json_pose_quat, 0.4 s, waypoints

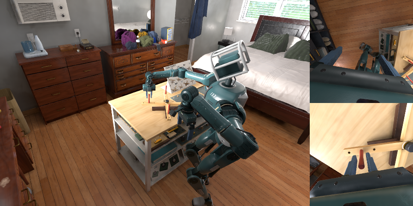R 586 -302 144, 0 0 -100, -97 -23 0, 27. L 309 381 387, 0 0 -100, 39 -92 0, 110. Base. Camera 396 1053 978, 8 -83 -55, -99 -12 3
{"right": {"position": [0.586, -0.302, 0.144], "rotation": [0.001, -0.785, 0.620, -0.001], "gripper": 0.027}, "left": {"position": [0.309, 0.381, 0.387], "rotation": [0.001, 0.980, 0.199, -0.001], "gripper": 0.110}, "base": [0.000, 0.000, 0.000]}

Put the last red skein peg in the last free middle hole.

{"right": {"position": [0.574, -0.296, 0.226]}, "left": {"position": [0.309, 0.382, 0.387]}}
